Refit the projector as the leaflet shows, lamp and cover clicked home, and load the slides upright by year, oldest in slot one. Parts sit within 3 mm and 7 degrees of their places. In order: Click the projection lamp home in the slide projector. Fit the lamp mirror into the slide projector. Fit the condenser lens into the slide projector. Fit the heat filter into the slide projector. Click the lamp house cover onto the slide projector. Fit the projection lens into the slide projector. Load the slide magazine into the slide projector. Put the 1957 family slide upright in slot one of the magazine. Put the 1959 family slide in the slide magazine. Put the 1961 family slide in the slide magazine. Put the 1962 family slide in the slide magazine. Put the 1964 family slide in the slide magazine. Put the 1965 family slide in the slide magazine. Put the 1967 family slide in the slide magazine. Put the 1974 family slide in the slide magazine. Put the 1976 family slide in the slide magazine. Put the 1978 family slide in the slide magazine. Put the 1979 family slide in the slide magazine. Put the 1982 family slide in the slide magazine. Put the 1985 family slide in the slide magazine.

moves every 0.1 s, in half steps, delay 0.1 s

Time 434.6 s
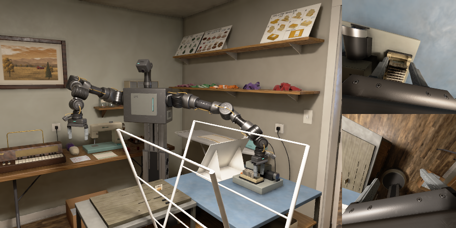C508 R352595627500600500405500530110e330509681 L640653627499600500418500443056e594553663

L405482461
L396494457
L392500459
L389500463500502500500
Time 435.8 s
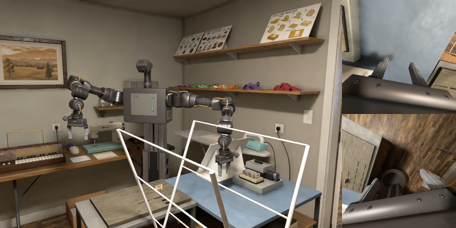C508 R352595627500600500405500530110e330509681 L576648613500600500418500443056e593545660

L384500496
L384500496
L382500497
L384500496500502500500e446506437
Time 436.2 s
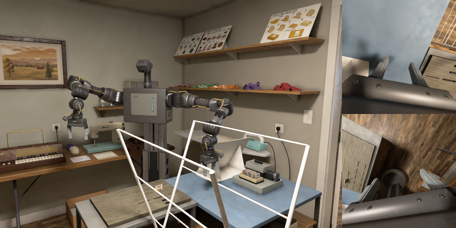C508 R352595627500600500405500530110e330509681 L553648613500600500418500443056e586547650

L384500496
L382498497
L385500498
L382500497
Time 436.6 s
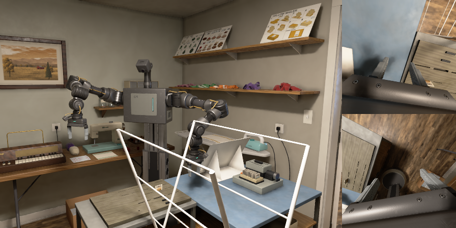C508 R352595627500600500405500530110e330509681 L533648612500600500417500444056e577548640

L386500496e418506441
L384498496
L384498496
L384502496
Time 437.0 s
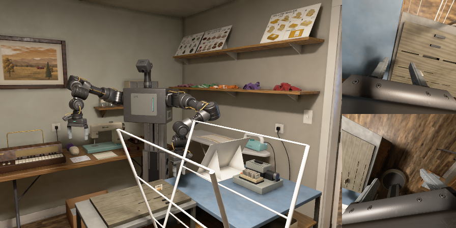C508 R352595627500600500405500530110e330509681 L509648612500600500417500444056e560550628

L389508497500502500500
L401520497
L427538498
L453550497
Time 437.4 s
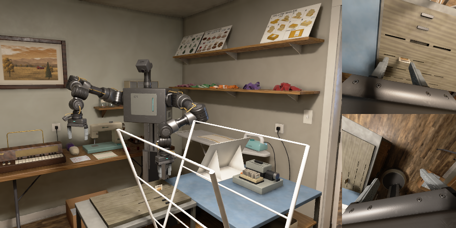C508 R352595627500600500405500530110e330509681 L486651611501600500417500445056e537556620

L479550500
L494538500
L500522500
hold
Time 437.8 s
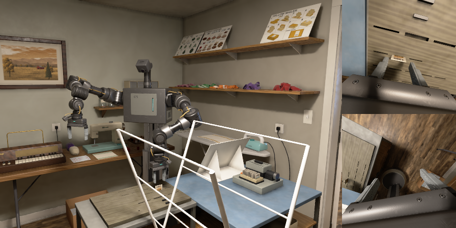C508 R352595627500600500404500530110e330509681 L481660611500600500417500445056e533561620

hold
L501500502
hold
hold
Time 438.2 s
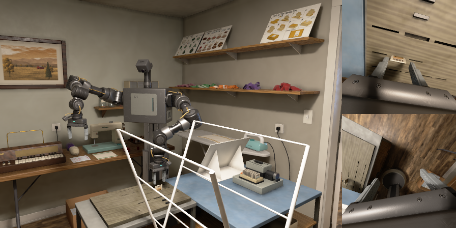C508 R352595627500600500405500530110e330509681 L481660611500600500417500445056e533561620

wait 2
L498520501
L499540502500498500500e490520503
L501548504e491524505
L500538500
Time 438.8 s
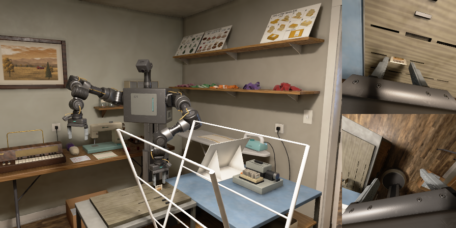C508 R352595627500600500405500530110e330509681 L481664612500600500417500444056e532563620

L500524500
hold
hold
hold
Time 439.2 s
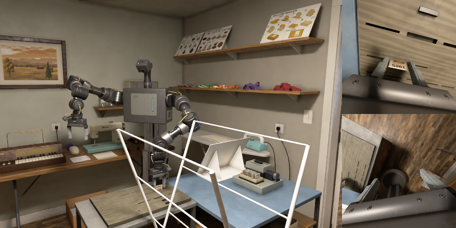C508 R352595627500600500405500530110e330509681 L481669611500600500417500444056e531566621

hold
L500500500501500502490
hold
L501500502500500500500
hold
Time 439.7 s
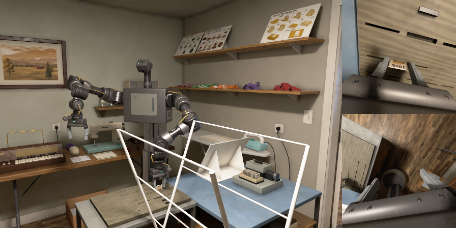C508 R352595627500600500405500530110e330509681 L481669611499600500417500444049e531566621

hold
L500500500500500500496
hold
hold
L500476500
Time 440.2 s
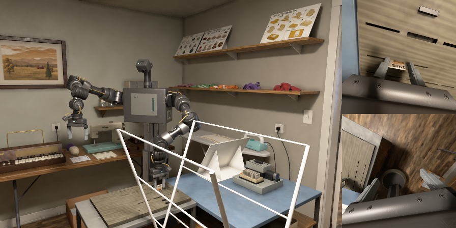C508 R352595627500600500405500530110e330509681 L481669612500600500417500444049e531566621

L500448500
L500414500
L502396501
L521390500
